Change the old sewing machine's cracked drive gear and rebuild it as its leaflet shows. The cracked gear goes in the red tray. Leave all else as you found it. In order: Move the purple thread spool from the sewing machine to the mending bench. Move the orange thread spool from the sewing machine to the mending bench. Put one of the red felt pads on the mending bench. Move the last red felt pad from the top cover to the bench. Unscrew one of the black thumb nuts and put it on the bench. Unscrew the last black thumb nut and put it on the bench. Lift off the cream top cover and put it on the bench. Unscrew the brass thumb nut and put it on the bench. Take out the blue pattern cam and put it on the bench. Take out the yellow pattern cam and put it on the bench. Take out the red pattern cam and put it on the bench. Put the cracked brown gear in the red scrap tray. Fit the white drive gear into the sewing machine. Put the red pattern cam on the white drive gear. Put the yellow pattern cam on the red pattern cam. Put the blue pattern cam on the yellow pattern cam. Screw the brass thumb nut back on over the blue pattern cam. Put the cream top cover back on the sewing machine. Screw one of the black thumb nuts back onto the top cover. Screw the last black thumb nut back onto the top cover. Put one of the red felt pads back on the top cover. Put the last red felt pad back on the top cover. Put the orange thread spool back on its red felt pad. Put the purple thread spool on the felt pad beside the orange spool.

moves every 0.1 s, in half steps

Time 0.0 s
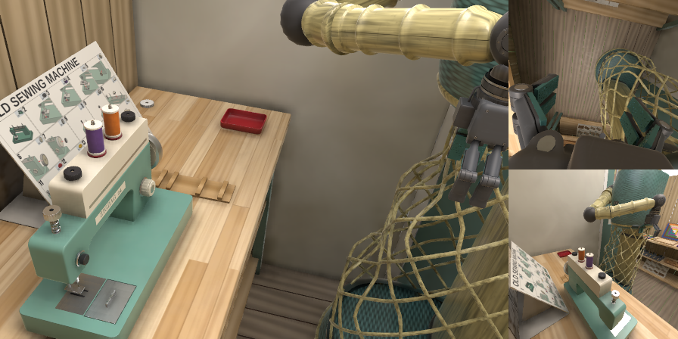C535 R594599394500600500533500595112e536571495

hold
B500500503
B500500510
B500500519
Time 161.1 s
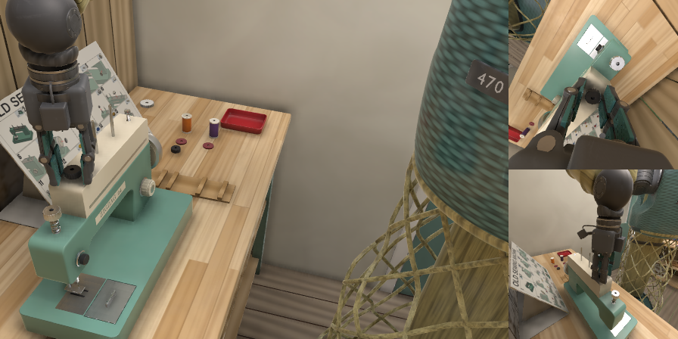C535 R439607393500600500402500481035e466490495

hold
hold
R500496500500500500477
hold
hold
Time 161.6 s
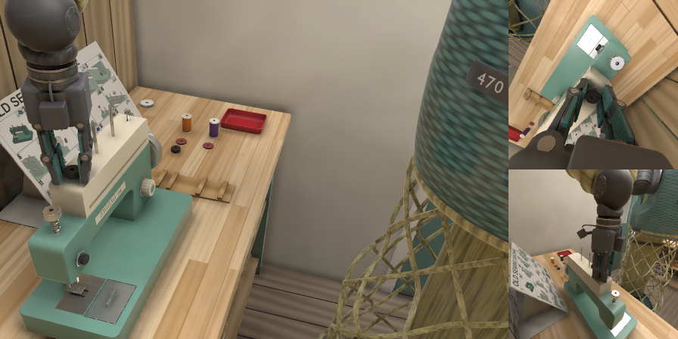C535 R439606393500600500402500481023e466490495

hold
hold
hold
R498500499502458501500e500504500
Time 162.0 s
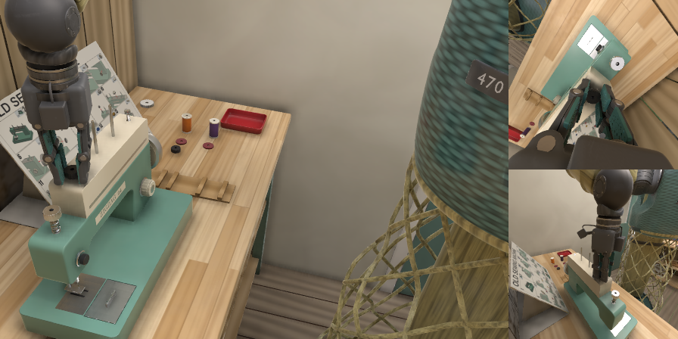C535 R439606393500600500403500476022e466490495

R498500499500416500500
R499500497500404500500
R501500498500402500500
R501500498500400500500
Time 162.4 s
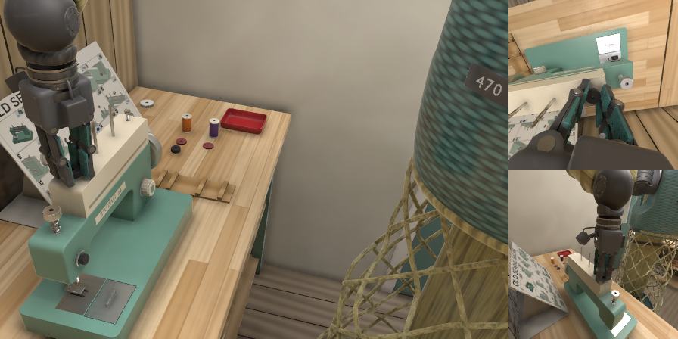C535 R439606393500600500444500417022e466490495

R500500500500400500500
R500500500500402500500
R498500499500402500500e499504502
R498500499500402500500
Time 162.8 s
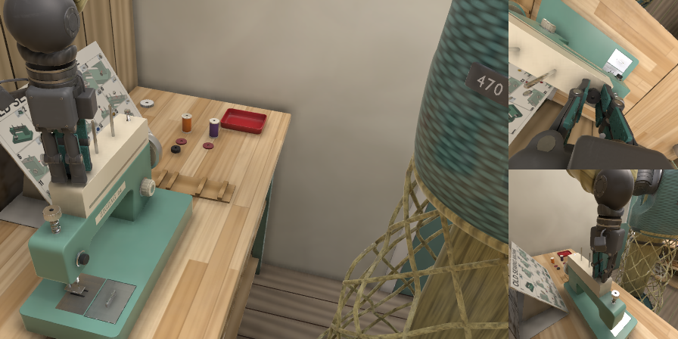C535 R439606393500600500516500401022e466490495

R498500499500402500500
R498500499500402500500
R500500500500402500500
R500500500500402500500
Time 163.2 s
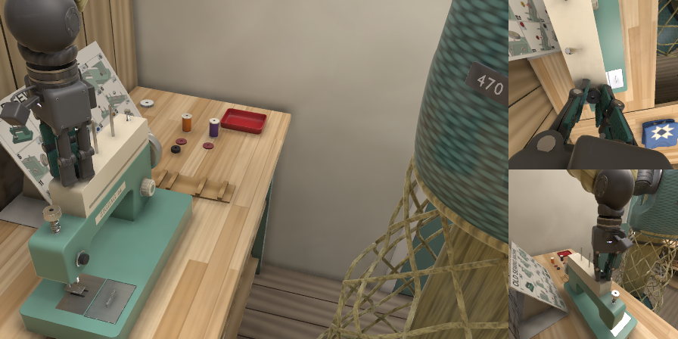C535 R439606393500600500579500439022e466489494

R498500499500400500500e501504503
R498500499500400500500
R498500499500402500500
R498500499500402500500
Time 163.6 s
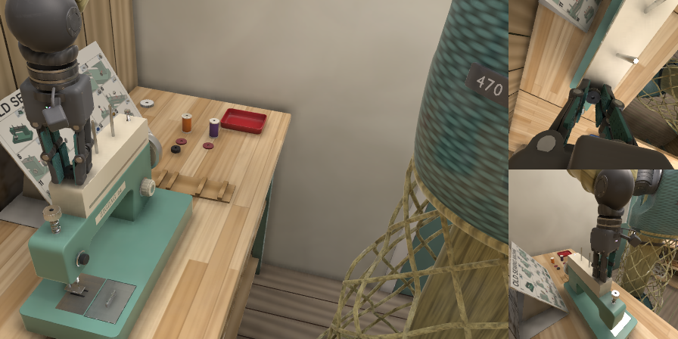C535 R439606393500600500599500510022e466489494

R498502499501402498500
R498502499501402498500
R498502499500402500500
R500502500500402500500e499504502
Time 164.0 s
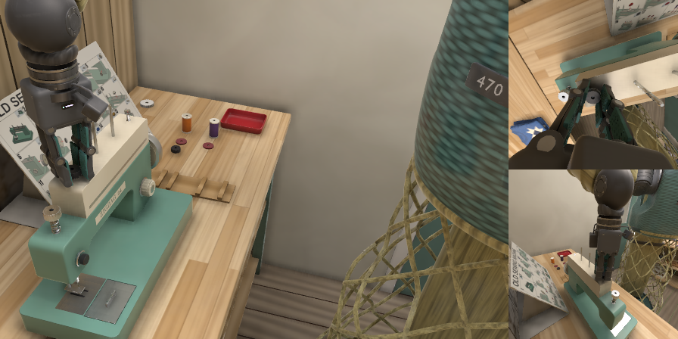C535 R439606393500600500565500576022e466488494

R498502499500402500500
R498502499500402500500
R498502499500402500500
R498502499500402500500
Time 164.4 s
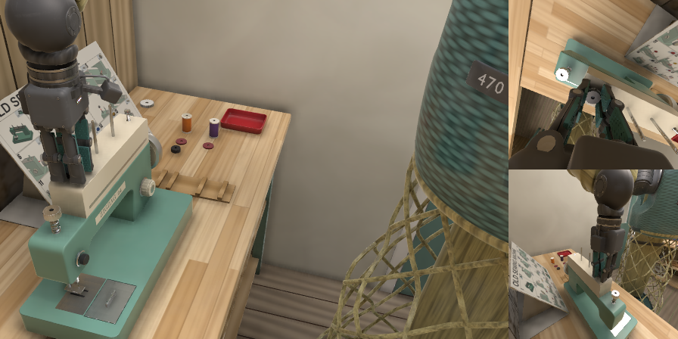C535 R439606393500600500496500600022e466488494

R498502499500404500500e500504500
R498502499500402500500
R498502499500402500500
R498504499500402500500
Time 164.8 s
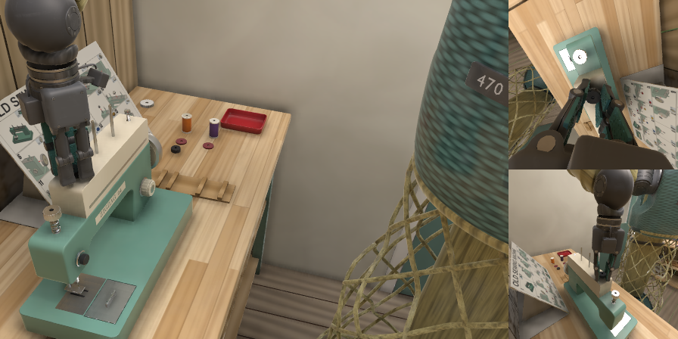C535 R439606393500600500429500570022e466488494

R498504499500428500500
R498504499500468500500
hold
hold
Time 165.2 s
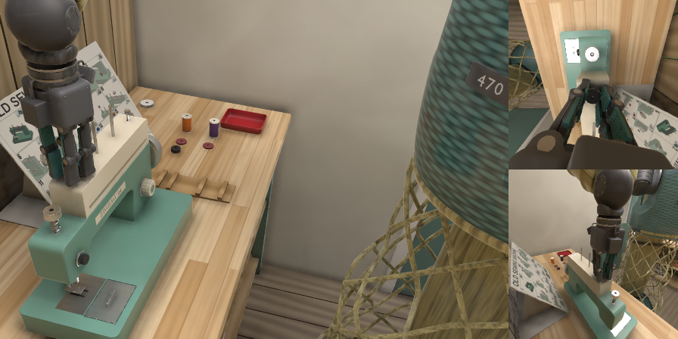C535 R439606393500600500414500551022e466488494

R498504499500500500515
R498504499500500500513
hold
hold
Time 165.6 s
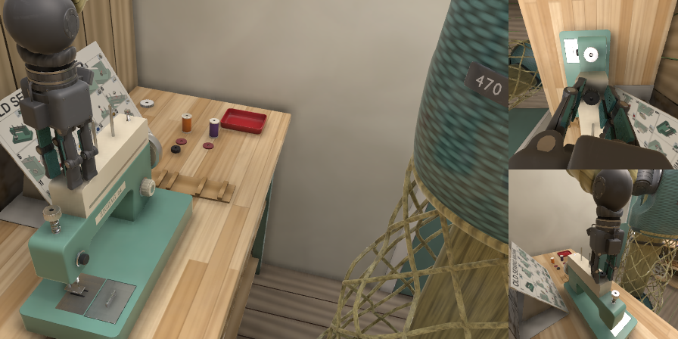C535 R438607393500600500414500551035e466488494

R503498499502512501500
R503498499502548501500e499504502
R501498498500582500500
R500500500500594500500
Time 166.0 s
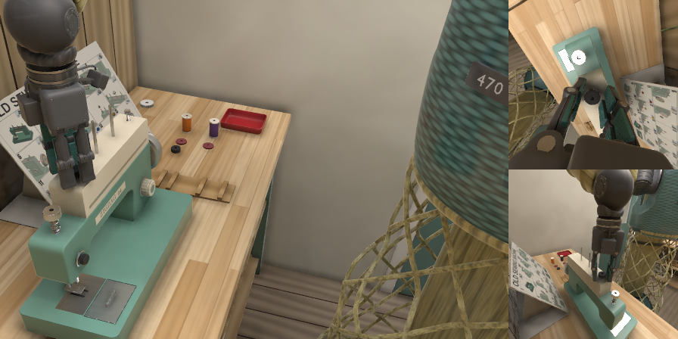C535 R438606393500600500443500583035e466488494

R502500501500596500500
R503498499499598502500
R501498496499598502500e501504503
R501498498500598500500
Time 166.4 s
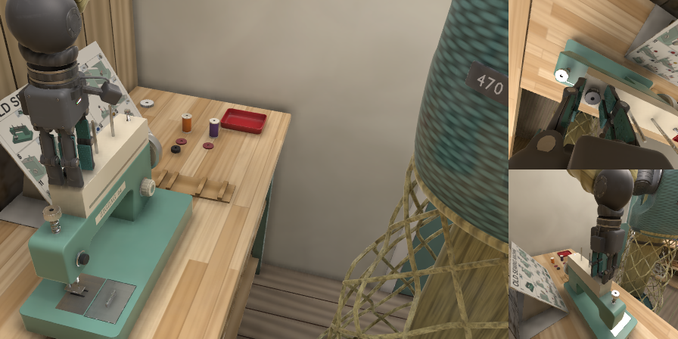C535 R439606393500600500515500599035e466488494

R500500500500598500500
R500500500500598500500
R503498499500598500500e500506504
R503498499500598500500
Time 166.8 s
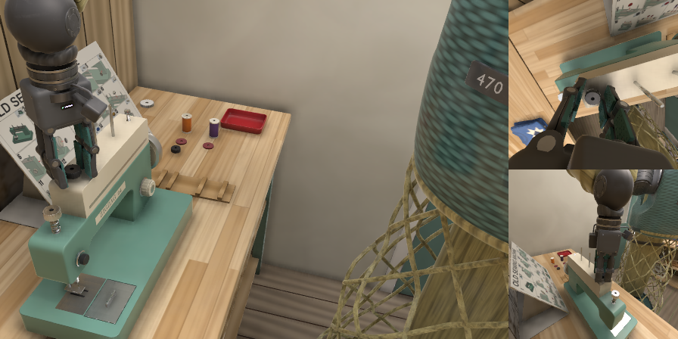C535 R439606393500600500579500561035e466489494

R503500499500598500500
R501500498500598500500
R498498499500598500500
R500500500500596500500e501506503
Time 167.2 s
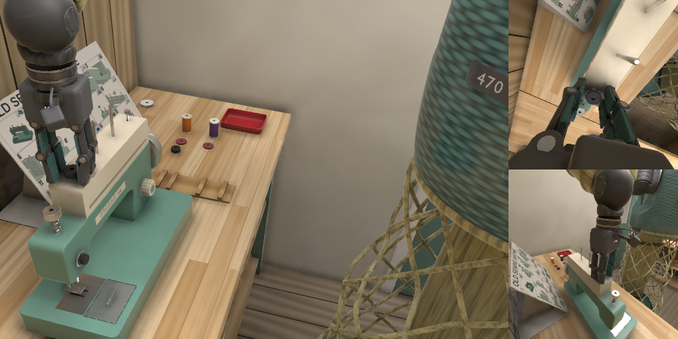C535 R438606393500600500600500490035e466489494

R503500499500598500500
R503500499500598500500
R501498498500596500500
R501498498500596500500
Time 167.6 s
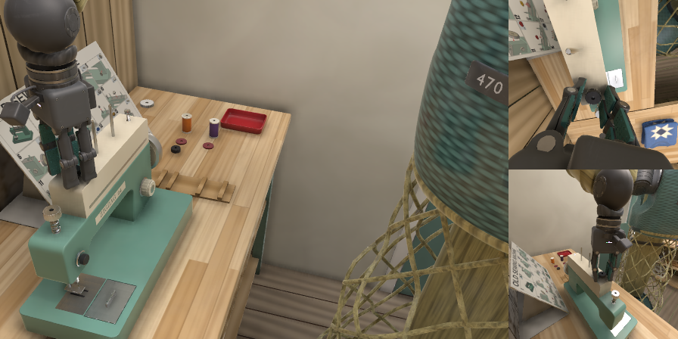C535 R439606393500600500567500425035e466489494

R500500500500598500500e501506503
R502500501502598501500
R502500501502598501500
R501498498500598500500
